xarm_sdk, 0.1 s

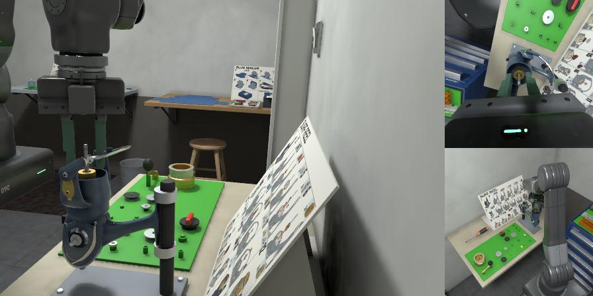R 476 -273 210, -1 0 -100, 90 44 0, 29. Base. Camera 747 -768 373, -13 96 -25, 99 15 5
arm.set_servo_cartesian([475.9, -273.2, 209.8, -179.8, -0.3, 116.2])
arm.set_gripper_position(221)
base.move(0.0, 0.0, 0.0)

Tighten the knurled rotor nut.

arm.set_servo_cartesian([475.7, -273.2, 209.8, -179.9, 0.1, 136.2])
base.move(-0.1, 0.0, 0.0)
